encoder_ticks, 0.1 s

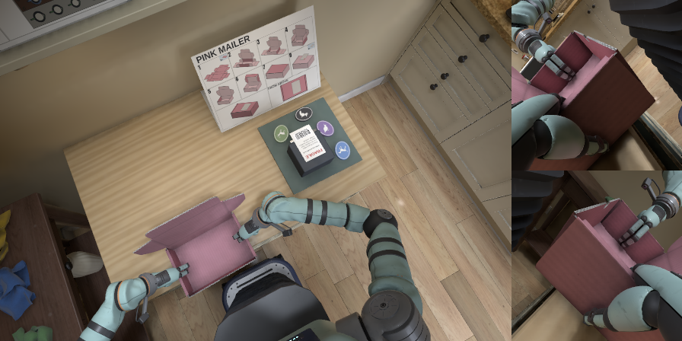R joints 31 39 -50 105 92 -69 -23, 342 -61 884, 0 7 -100, -4 100 7, 5, tips 13 43 104, 18 60 104, 4 61 105. L joints 30 67 -59 112 -98 48 111, 326 195 888, 0 -7 -100, -5 100 -7, 8, tips 13 -45 103, 18 -65 105, 4 -67 105. Torso joints 351. Base. Camera 262 -54 1940, 24 -12 -96, -45 -89 0
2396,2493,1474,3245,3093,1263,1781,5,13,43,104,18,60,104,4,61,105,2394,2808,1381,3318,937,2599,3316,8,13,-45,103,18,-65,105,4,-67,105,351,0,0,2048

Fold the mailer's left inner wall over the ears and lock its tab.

2391,2489,1474,3235,3095,1267,1765,0,15,56,98,18,54,103,4,59,104,2390,2799,1379,3306,944,2597,3300,0,15,-58,97,18,-63,105,4,-67,105,350,0,0,2048
